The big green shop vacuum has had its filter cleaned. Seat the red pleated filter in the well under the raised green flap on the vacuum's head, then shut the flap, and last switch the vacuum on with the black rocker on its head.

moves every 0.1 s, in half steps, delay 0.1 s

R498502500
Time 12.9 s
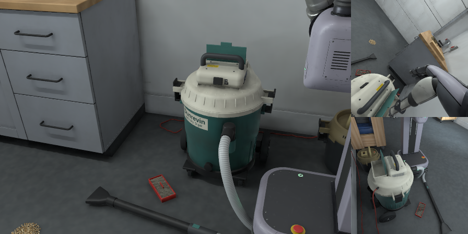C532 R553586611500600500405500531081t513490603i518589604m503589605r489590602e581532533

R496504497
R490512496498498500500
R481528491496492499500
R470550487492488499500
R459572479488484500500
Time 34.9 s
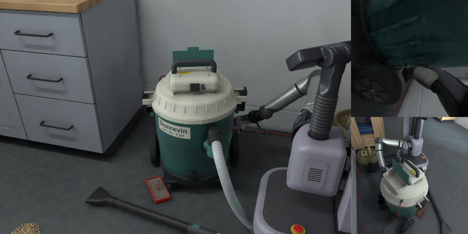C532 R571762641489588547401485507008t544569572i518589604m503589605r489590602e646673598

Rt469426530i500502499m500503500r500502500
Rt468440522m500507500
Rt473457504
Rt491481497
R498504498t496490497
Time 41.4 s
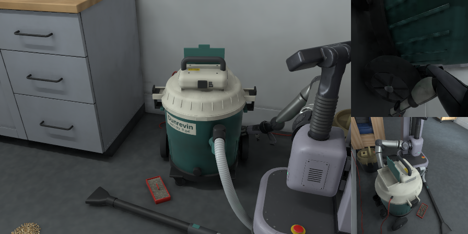C532 R587777641491588548403482515081t513489603i519596600m503590605r490591602e650681598

R554520503501504494500i499477507
R556520504
R557520502499504496500r499496501
R559520502499504496500i498476509r499495501
R559520502i498476509r499494502
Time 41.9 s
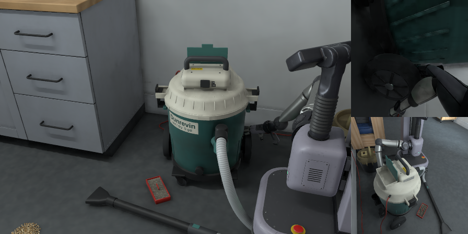C532 R592777642493588548403483518081t513489603i520600598m503590605r490593601e651679597

R556520504501504496500i498476509
R546522504i499475508
R544522501499504496500r500501500
R550522503r501502499
R557522502499504494500
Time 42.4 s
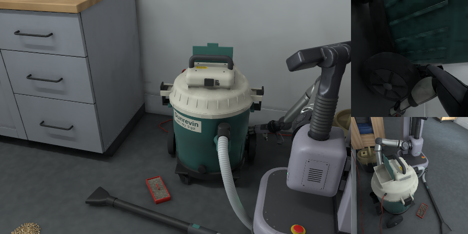C532 R598777643493588548404482520081t513489603i518600599m503590605r489591602e653678595

R560520502499504494500i500475509
R563522501501506494500i500472510r500497501
R561522500r500496502
R557522500501504496500i499472510
R553522501r499496502
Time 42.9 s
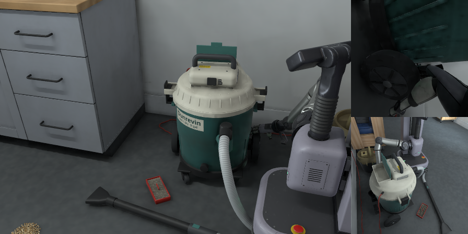C532 R604776644495587548404482523081t513489603i518602597m503590605r490592601e654677594

R553522501499502494500
R551522499499502494500r499494502
Ri501472510m500499500
R533522497i501472510
hold
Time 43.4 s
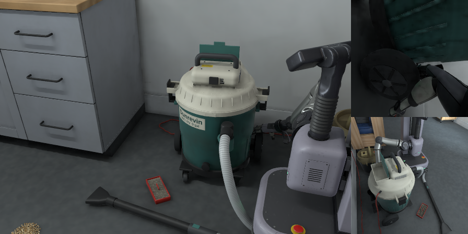C532 R607776644496587548405482524081t513489603i517602597m503590605r489591602e655676593

Ri501472510r500495501
hold
hold
Ri501472510
Rr500496501
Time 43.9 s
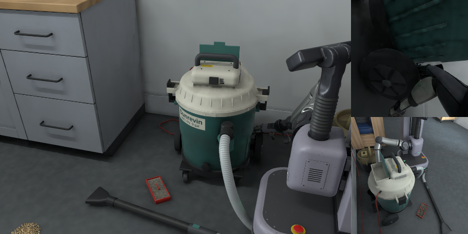C532 R607776644496588548405482524081t513489603i518602597m503589605r489590602e655676593

hold
R531524495i501472510
hold
Ri502472510
Rm500501500
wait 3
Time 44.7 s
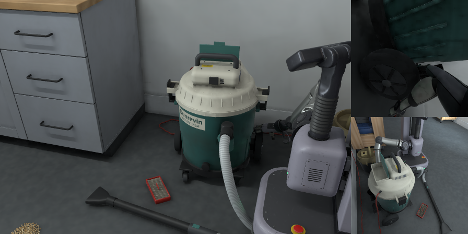C532 R607776644495588548405482524081t513489603i519602597m503590605r489590602e655676593

Rm500499500
hold
hold
hold
hold
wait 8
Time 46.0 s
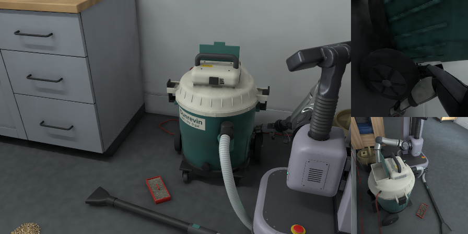C532 R607776644495588548405482524081t513489603i519602597m503590605r490590602e655676593

R516520499
R500514500
R490496500i501472510
R484476499i501477507r500499501e499482496
R488454500i500483505r500503500
R494436499i499489503r500503499
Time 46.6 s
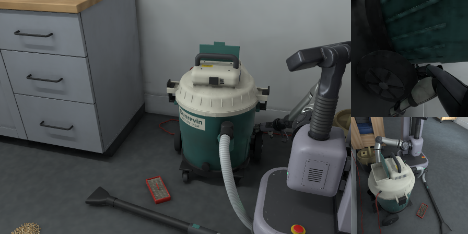C532 R605774644497588547405484525081t513489603i520585605m503589605r489586603e656675593

R497428495i499493501
R495436495i499498500r500501499
R495458495i499510498
R496480497i499515497
hold
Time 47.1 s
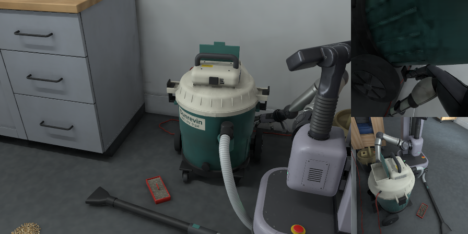C532 R604761644498588548404485524081t513489603i519576607m503589605r489590602e659666587

Ri499506498
hold
Rt508507501
Rt518517501i500501500
Rt517528501
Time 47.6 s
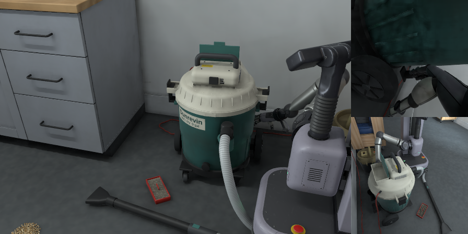C532 R604760644498588548404484524081t514491604i517589604m503589605r489590602e659665587

Rt513533499
Rt508536492
Rt505536486
Rt501534481
Rt498527481
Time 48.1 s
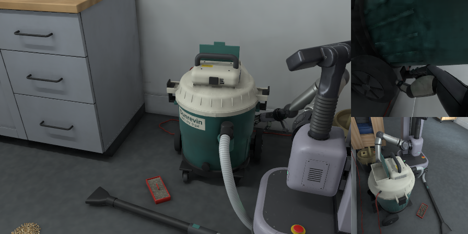C532 R604760644498588548404484524039t535537599i517589604m503589605r489590602e659665587

Rt498519484
hold
Rt502504494
Rt503501497
hold
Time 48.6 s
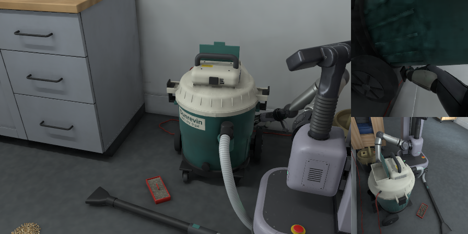C532 R604760644498588548404484524010t535566577i517589604m503589605r489590602e659665587

Rt503501499
R500502498500502500500t503501498
R506502491500508502500t503501498
R513502482499516506500t503501498
R523502473497524508500t503501498
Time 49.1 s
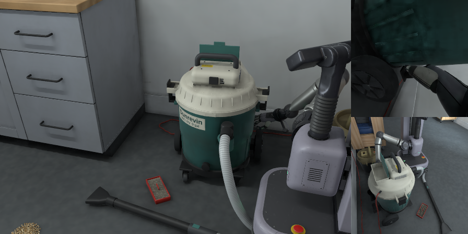C532 R604760643498588548405484526009t540567574i517589604m503589605r489590602e659665587

R530504465495532507500t503501498
R535504461493538505500t503501498
R534504457491542503500
R532506457490542500500t501500499
R530508456488542498500t499499500
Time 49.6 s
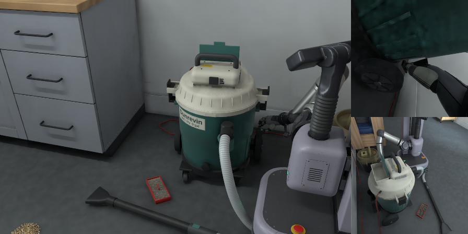C532 R611761636505590544415481549008t545569571i518589604m503589605r489590602e656659585

R528514456487540496500
R524518455485540493500
R516524454485540493500t499500501
R510530453483540493500t500500501
R501540449483538493500
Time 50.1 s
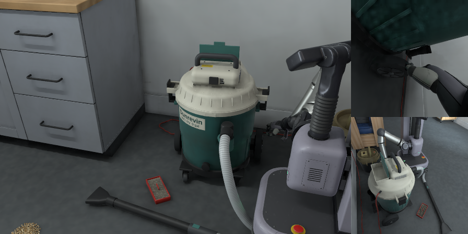C532 R618764625519593530435489575009t544568572i518589604m503589605r489590602e651655586

R493546448481538495500
R481550444481538495500e475546540
R474552441481538495500e475556542
R461552432481536495500t500500499
R450548426480536497500
